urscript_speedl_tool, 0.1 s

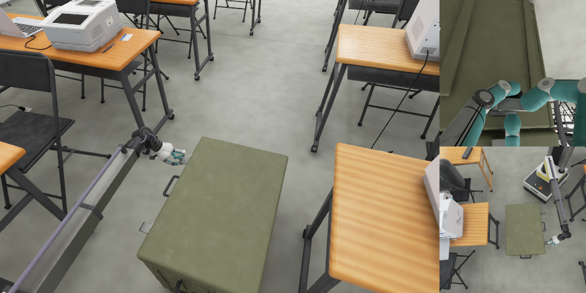R -233 970 780, 59 81 1, 40 -30 86, 11, tips 0 2 145, 17 9 109, -17 9 108. Camera 1352, -3 74 67, 100 4 0

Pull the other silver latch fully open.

speedl(in_tool([0.017, -0.002, -0.022, 0.00, 0.00, 0.00]), a=5)
rq_move(238)
set_thumb([0.000, -0.018, 0.004])
set_index([0.000, 0.000, 0.000])
set_middle([0.000, 0.000, 0.000])
